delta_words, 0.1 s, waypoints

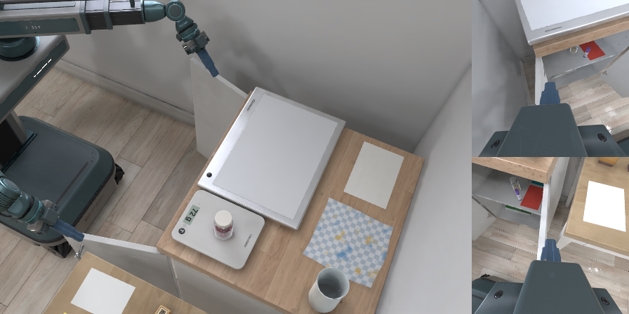R -401 1240 493, 60 79 -13, -22 0 -98, 0. L -41 1223 1080, 53 71 -46, -66 0 -75, 0. Camera 1997, 2 85 52, 100 -3 0

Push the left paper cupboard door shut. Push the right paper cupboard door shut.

R left 4 up 1 near 16 ccw 1 tipright 1 L right 4 down 9 away 76 tipright 1
